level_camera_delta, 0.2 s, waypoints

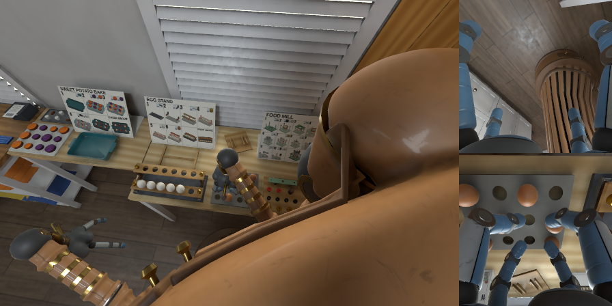R -12 871 322, -2 100 1, -61 -2 79, 51, tips 0 -35 179, 35 0 179, 0 35 179, -35 0 179. L -570 859 33, 0 100 0, -7 0 100, 195, tips 0 110 179, 110 0 179, 0 -110 179, -110 0 179. Base. Camera 990, 0 86 50, 100 0 0

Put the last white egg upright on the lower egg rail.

R551508500499501498499i500500500m500500500r500500500 L500500500500500500500 B500500500
